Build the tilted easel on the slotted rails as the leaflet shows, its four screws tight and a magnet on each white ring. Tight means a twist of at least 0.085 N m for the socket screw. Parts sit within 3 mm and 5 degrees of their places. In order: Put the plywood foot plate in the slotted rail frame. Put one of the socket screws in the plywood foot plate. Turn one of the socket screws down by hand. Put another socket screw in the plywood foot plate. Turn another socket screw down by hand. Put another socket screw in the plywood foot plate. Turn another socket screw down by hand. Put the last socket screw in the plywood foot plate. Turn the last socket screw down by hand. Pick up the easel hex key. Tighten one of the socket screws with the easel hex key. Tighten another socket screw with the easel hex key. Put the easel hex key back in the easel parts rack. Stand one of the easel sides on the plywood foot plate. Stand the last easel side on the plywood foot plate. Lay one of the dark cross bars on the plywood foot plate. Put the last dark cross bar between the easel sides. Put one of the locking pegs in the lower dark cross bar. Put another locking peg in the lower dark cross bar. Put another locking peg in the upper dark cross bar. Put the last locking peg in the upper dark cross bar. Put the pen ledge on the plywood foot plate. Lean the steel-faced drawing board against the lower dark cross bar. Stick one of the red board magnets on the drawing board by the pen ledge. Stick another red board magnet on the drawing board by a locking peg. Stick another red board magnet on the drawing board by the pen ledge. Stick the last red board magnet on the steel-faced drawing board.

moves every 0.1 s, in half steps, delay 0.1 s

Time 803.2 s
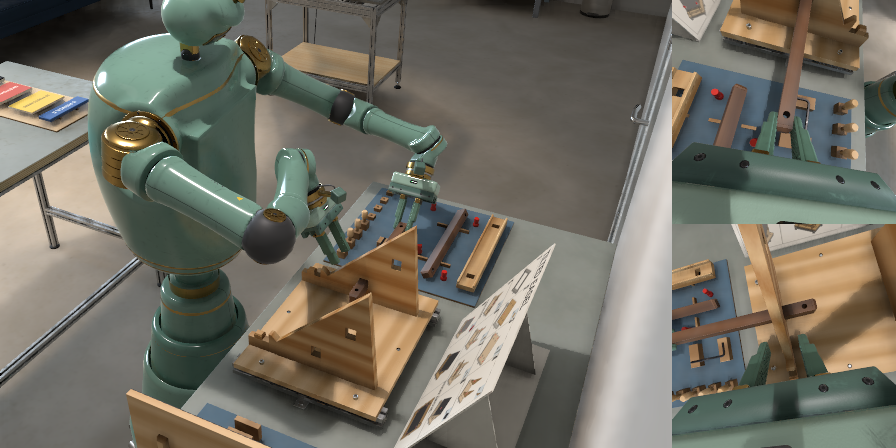C534 R508728552545587478457500410040e475672492 L544741596473576442409500542019e507700679

R500498493 L493500490
R498498494 L493500490
R496498495 L493500490
R496498495 L494498489
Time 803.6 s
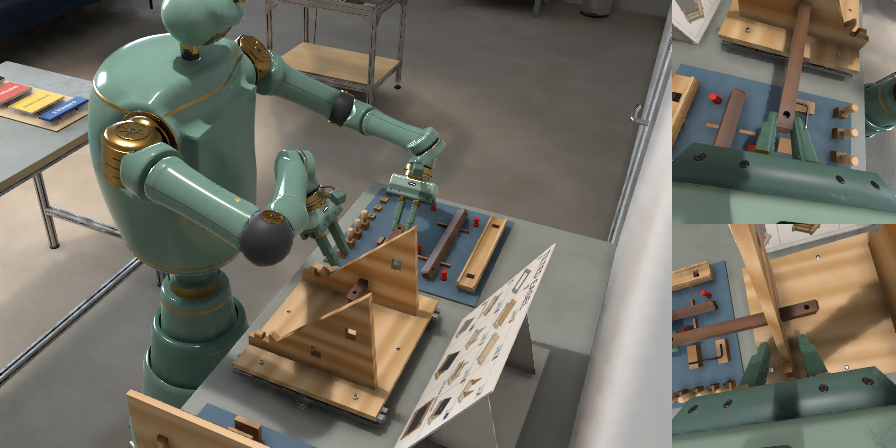C534 R507728550545587478457500410040e474672491 L543741594473576441409500542019e507700678

R498498494 L494498489
R497500492 L494500489
R497500492 L494500489
R498498494 L493498490
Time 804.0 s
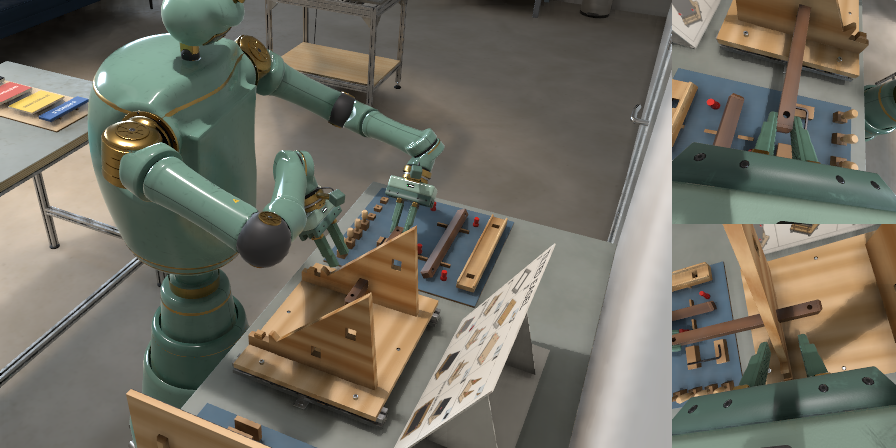C534 R507728549545587478457500410040e473672489 L542741592472576441409500543019e508700677

R498498494 L494498489
R498498494 L494498489
R496498495 L496498488
R496498495 L494498489
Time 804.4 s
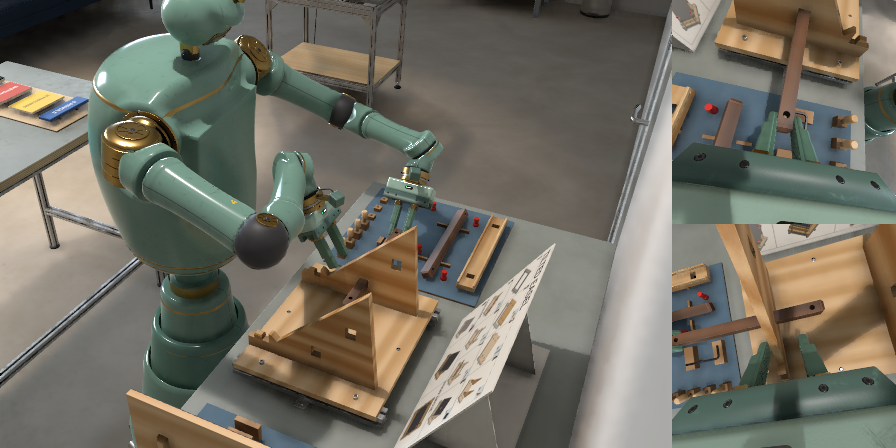C534 R507727547545587478457500410040e472672488 L541741590473576442409500542019e508701676

R497498492 L494500489
R497498492 L493500490
R498498494 L493498490
R498498494 L493498490
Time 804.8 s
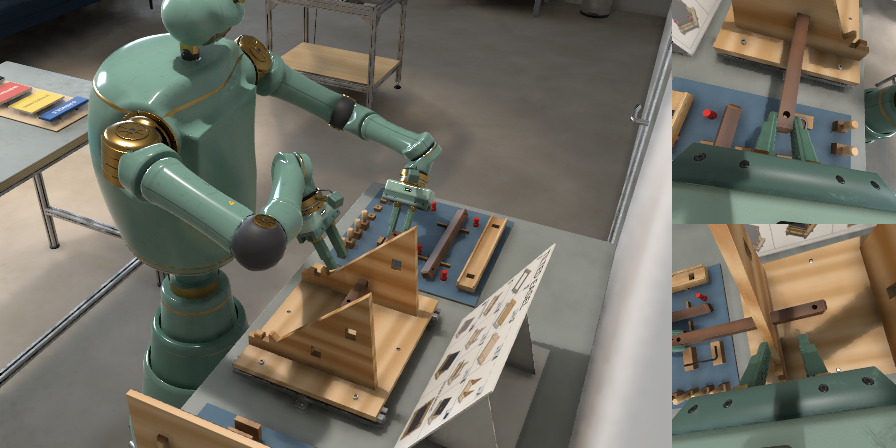C534 R506727546545587478457500410040e472672487 L540741587473576442409500542019e508701675

R498498494 L494498489
R498498494 L494500489
R498500494 L494500489
R498500494 L494500492
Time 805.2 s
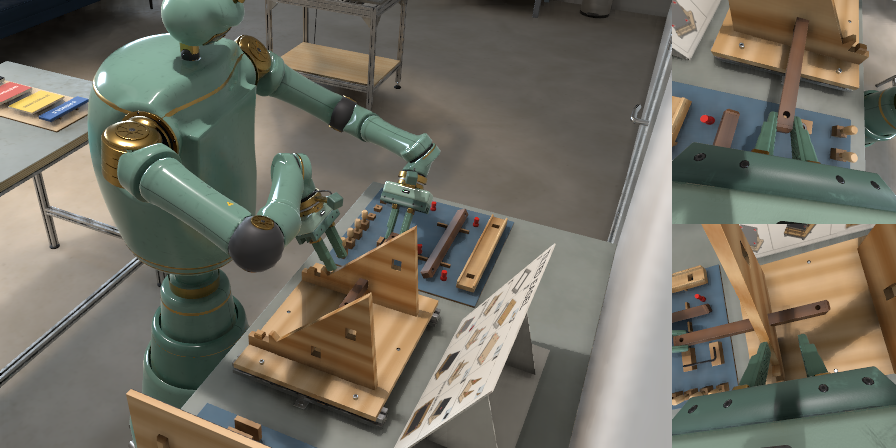C534 R506727545545587478457500410040e471672486 L539741585473576442409500542019e508702673

R498500494 L496498491
R498498494 L494498489
R498498494 L494500489
R497498492 L494500489
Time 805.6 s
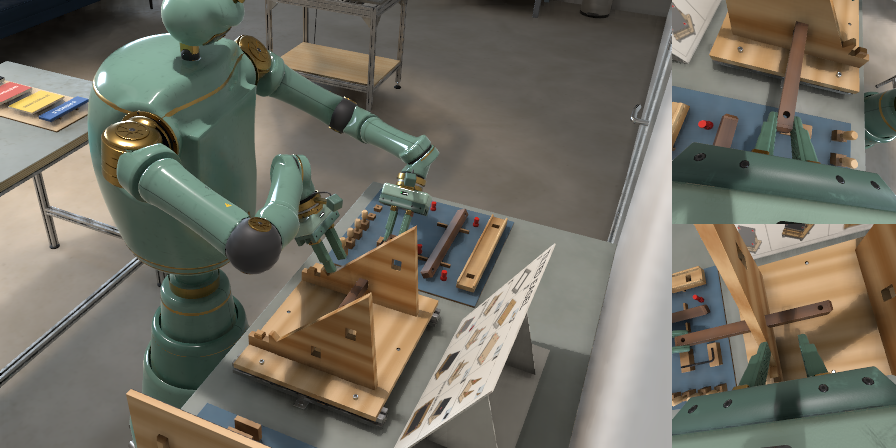C534 R506727543545587478457500410040e470672484 L538741583473576442409500543019e508702672

R497498492 L494500489
R498498494 L494498489
R498498494 L494498489
R498498494 L494500489
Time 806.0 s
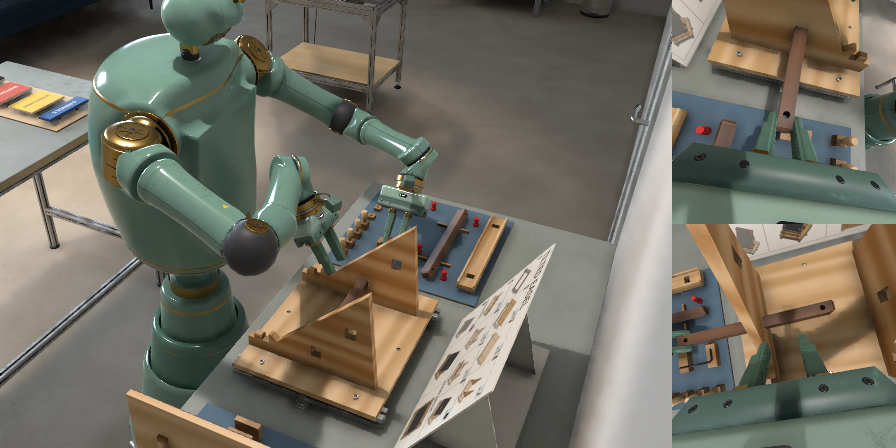C534 R505727542545587478457500410040e469672483 L537741581473576442409500542019e509703671

R498498494 L493500490
R496498495 L493500490
R495500494 L494500489
R497500492 L494500489
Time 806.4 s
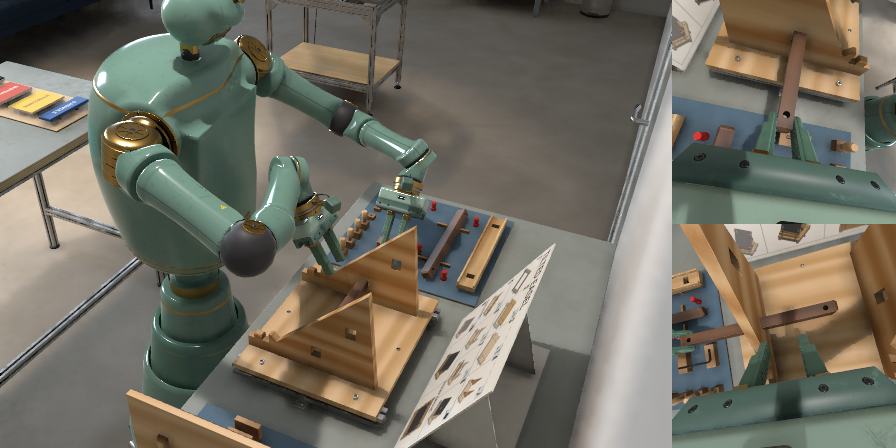C534 R505727541545587478457500410040e468671482 L535741579472576441409500542019e509703670

R498500494 L494500489
R496498495 L493498488
R496498495 L493498488
R498498494 L494498489
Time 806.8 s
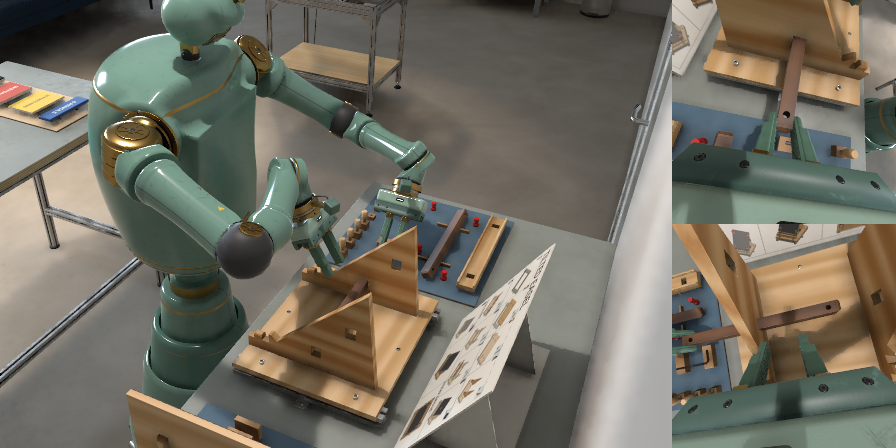C534 R504727539545587478457500410040e467671481 L534741576473576442409500543019e509704668

R498498494 L494500489
R498498494 L494500489
R498498494 L494500489
R498500494 L494500489
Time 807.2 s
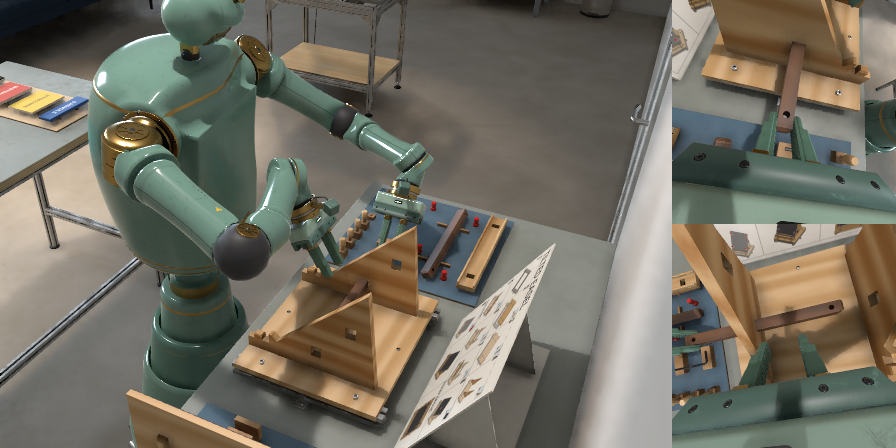C534 R504726538545587478457500410040e465671479 L533741574473576442409500542019e509704666

R498500494 L494500489
R498498494 L494500489
R498498494 L494498489
R498498494 L493498490
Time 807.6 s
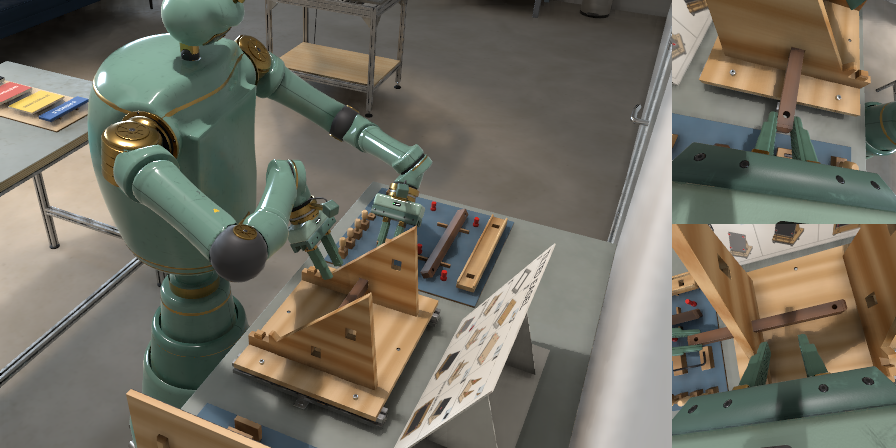C534 R504726537545587478457500410040e464671478 L532741572473576441409500542019e509704665

R498500494 L494498489
R498498494 L494498489
R498498494 L494498489
R498498494 L494498489
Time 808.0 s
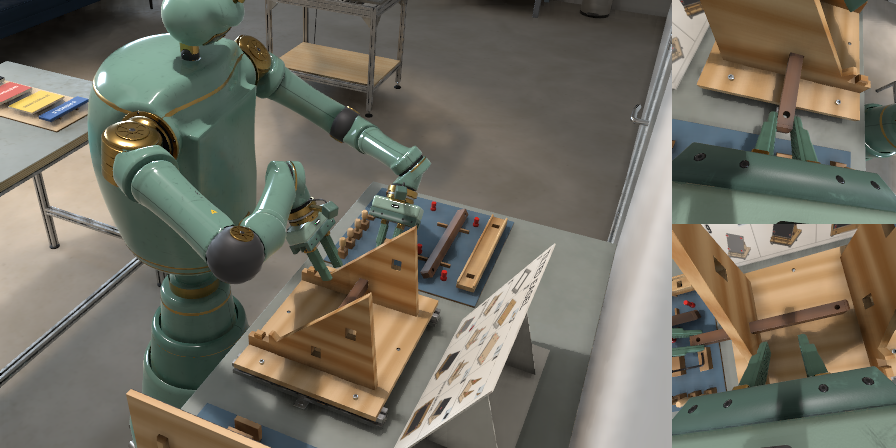C534 R504726536545587478457500410040e463671477 L531741569473577442409500542019e510704663

R498500494 L494498489
R498500494 L496498491
R498498494 L496498491
R498498494 L494498489
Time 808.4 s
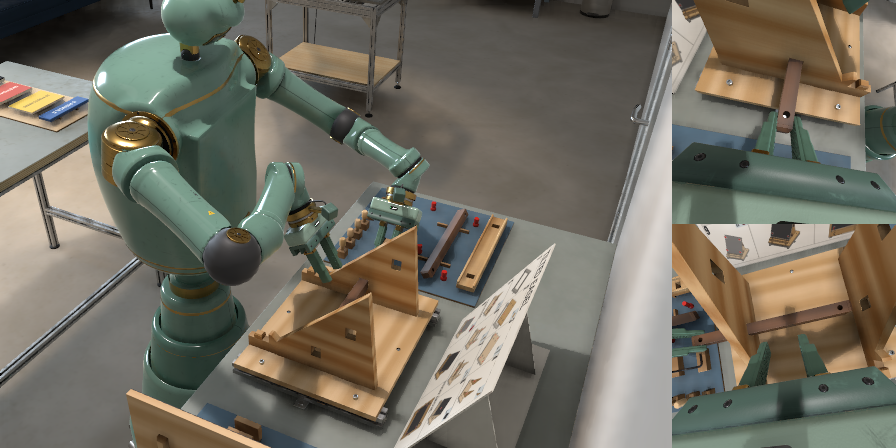C534 R503726534545587478457500410040e462671476 L530741567473577442409500543019e510705662

R498498494 L494498489
R497498492 L494498489
R497498492 L494498489
L497498492
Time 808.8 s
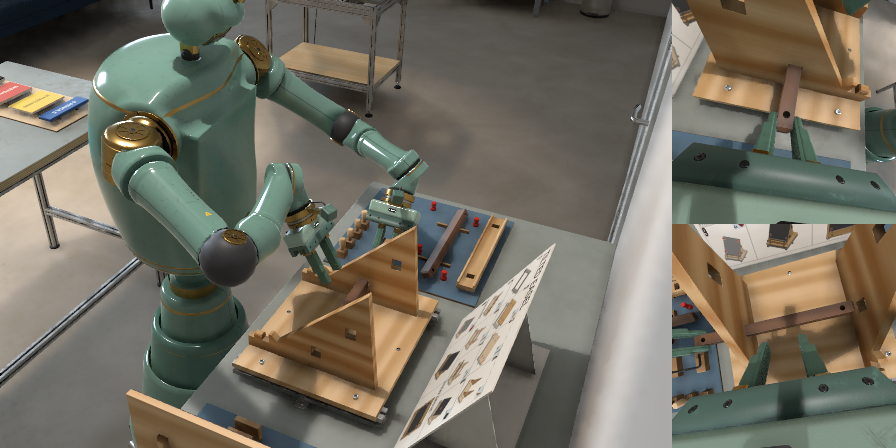C534 R503726533545587478457500410040e461671475 L529741565473577442410500543019e510705660

L498498497
hold
L500498500497498500500
hold
L498498501498500501500
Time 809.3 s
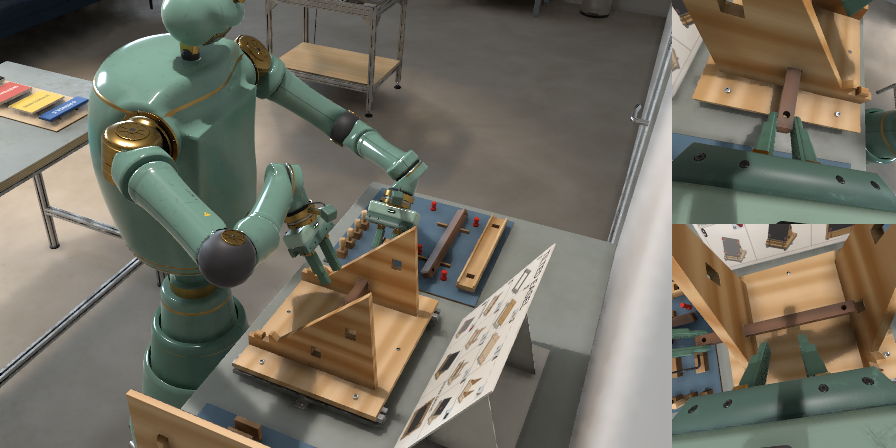C534 R503726532545587478457500410040e460671474 L529741564473576442409500542019e510705660

hold
hold
L499498498
L496498495
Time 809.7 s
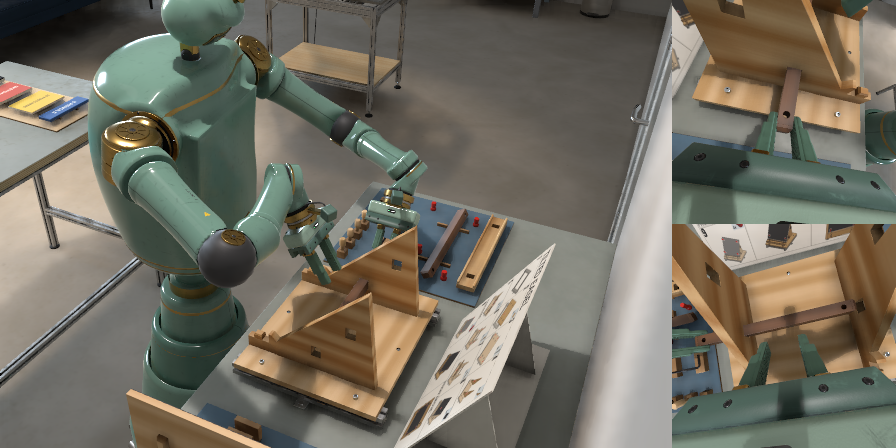C534 R503726532545587478457500410040e460671474 L529741564473576441409500542019e510705660

L494498492
L494498492
L494498492
L494498492
